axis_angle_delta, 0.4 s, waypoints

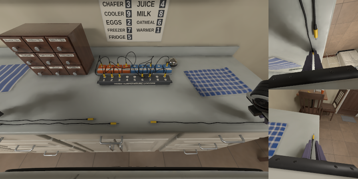R 316 -579 48, 0 -70 -71, -100 1 0, 17. L 325 746 17, -1 71 -70, -100 -1 0, 9. Base. Head 0 50. Camera 147 -1 450, 64 0 -77, 0 -100 0

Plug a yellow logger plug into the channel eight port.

right position: 0.0 0.0 0.0
left position: -0.7 0.0 2.1; rotation: -0.83 -0.39 0.39 1.3; gripper: 0.0
base: 0.0 0.0 0.0
